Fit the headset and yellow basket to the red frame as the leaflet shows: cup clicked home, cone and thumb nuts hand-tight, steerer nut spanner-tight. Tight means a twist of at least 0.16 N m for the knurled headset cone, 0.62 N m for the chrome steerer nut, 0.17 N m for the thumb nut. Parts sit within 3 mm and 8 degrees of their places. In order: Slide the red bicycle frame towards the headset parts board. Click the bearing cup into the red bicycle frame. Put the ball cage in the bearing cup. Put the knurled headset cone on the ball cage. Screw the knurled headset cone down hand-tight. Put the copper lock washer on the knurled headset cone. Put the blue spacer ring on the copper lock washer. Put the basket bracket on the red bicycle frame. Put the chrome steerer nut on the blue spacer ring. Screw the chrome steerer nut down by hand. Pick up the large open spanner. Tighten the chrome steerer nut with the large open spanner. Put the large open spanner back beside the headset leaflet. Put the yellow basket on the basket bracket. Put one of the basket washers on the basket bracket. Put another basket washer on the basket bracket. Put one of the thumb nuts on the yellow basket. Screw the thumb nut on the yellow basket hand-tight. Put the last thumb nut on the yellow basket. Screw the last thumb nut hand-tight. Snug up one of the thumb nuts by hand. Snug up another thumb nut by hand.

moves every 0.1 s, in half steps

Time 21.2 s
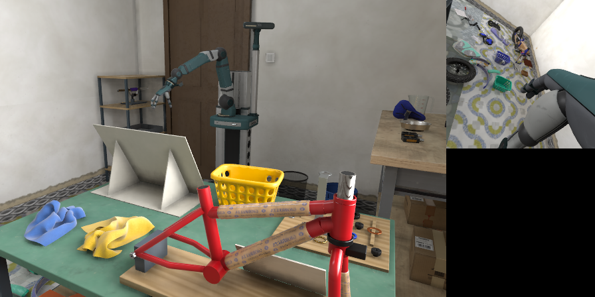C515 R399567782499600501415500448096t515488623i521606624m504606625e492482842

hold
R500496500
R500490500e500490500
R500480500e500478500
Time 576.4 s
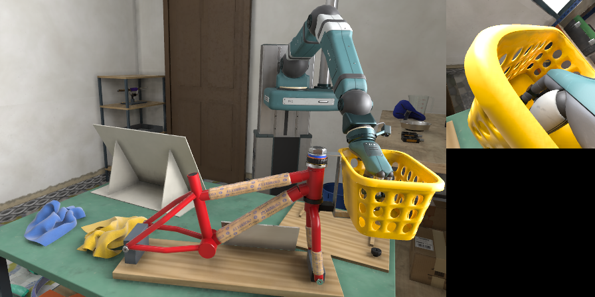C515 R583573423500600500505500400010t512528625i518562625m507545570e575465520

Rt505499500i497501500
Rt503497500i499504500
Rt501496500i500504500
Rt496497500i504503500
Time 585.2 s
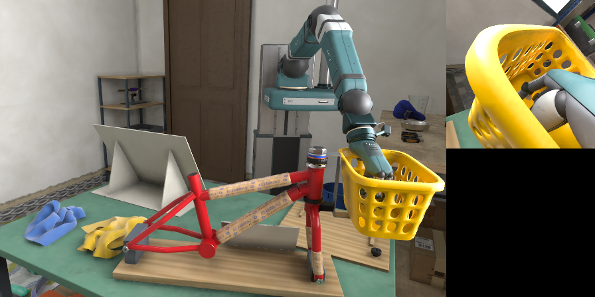C515 R583573423500600500505500400002t502533624i529556625m507545570e575465520

Rt511509499i494491497
Rt511508499
hold
Rt512509498i495491496
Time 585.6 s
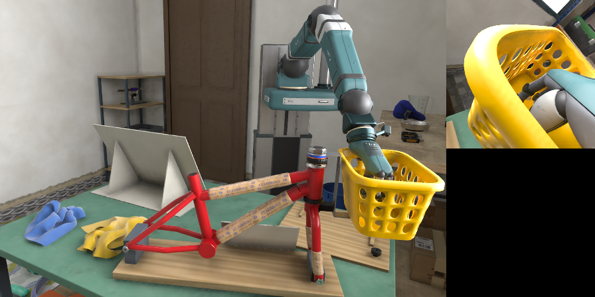C515 R583573422500600500505500400004t504532625i526557625m507545570e575465520

Rt512510497i494491496
Rt513511497i494491496
Rt513512496i494490495
Rt512513496i496489496
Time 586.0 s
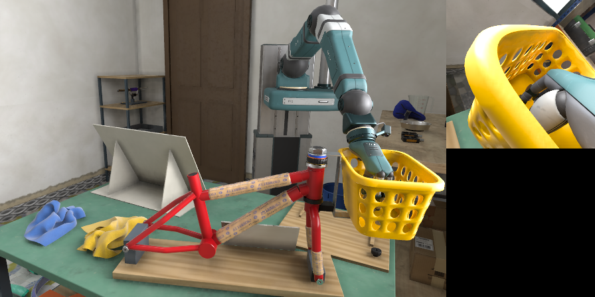C515 R583573423500600500505500400009t510529625i519561626m507545570e575465520

Ri497488496
Rt504500500i497501500
Rt502497500i499504500
Rt500496500i500504500
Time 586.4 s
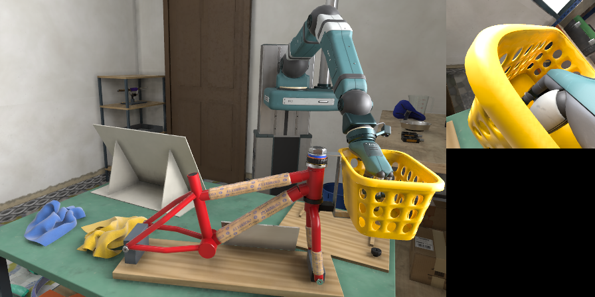C515 R583573423500600500505500400014t515526625i515565626m507545570e575465520

Rt496498500i504503500
Rt491501500i510499500
Rt486505500i513495500
Rt487507499i512493499
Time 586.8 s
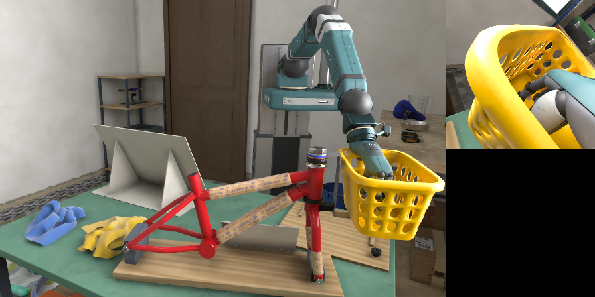C515 R583573423500600500505500400012t504527625i527563626m507545570e575465520

Rt495508499i505492499
Rt504511499i498490498
Rt509513499i493487497
Rt512509499
